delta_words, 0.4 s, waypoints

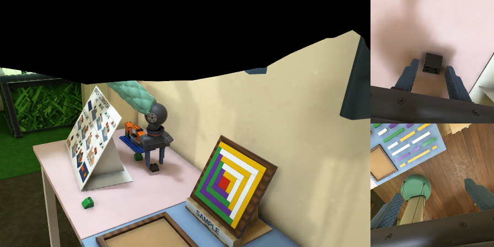R 94 54 248, 0 100 0, 35 0 -94, 110. L -84 637 1128, 0 100 0, -88 0 -48, 48. Base. Camera 672, 2 38 93, 100 -6 0

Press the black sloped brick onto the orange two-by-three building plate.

R right 0 L down 16 B500500500
